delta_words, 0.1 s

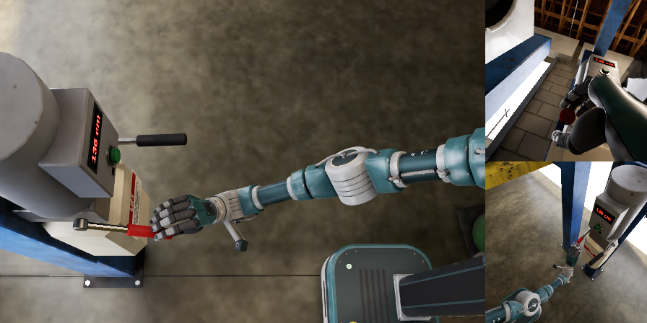R -173 999 174, -89 -14 -43, 15 -99 1, 38, tips 15 21 125, 22 72 126, 4 76 126, -12 73 121, -27 75 109. Camera 2050, 0 95 32, 100 0 0

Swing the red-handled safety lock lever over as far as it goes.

R left 1 down 3 near 1 tipright 1 close 1t500495500i499505500m500491497r500505500l500505500
